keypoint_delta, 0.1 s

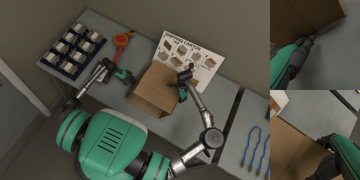R 335 1118 513, -39 89 24, 76 46 -47, 96, tips 15 -12 123, 21 106 124, 4 106 125, -13 107 122, -27 102 103. L -12 1295 673, -16 98 14, -98 -17 13, 30, tips 56 -104 75, 27 -143 97, 5 -154 102, -18 -145 98, -39 -123 85. Base. Camera 2122, 7 91 42, 100 -8 0

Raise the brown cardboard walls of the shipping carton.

R500501500504503498497499503t500501499i500500500m500500500r500500500 L500491500505501500496500501t500500500i500500500m499502502r501500500l500500500
